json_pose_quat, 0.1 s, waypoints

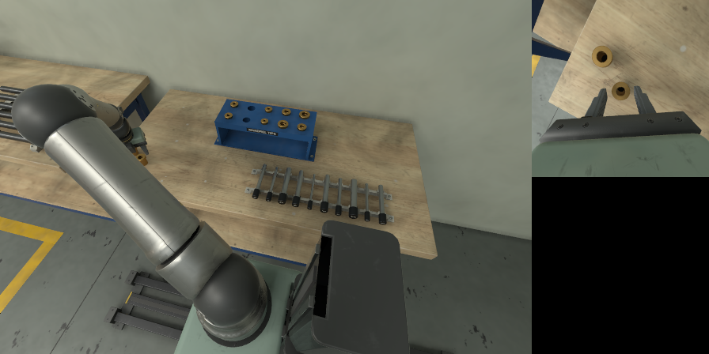R 560 -401 59, 16 -21 -97, -80 -60 0, 49. Base. Camera -50 78 727, 14 -58 -80, -97 -24 0
{"arm": {"position": [0.560, -0.401, 0.059], "rotation": [0.060, 0.886, -0.444, 0.118], "gripper": 0.049}, "base": [0.000, 0.000, 0.000]}

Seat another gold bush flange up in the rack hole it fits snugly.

{"arm": {"position": [0.558, -0.401, 0.045]}}
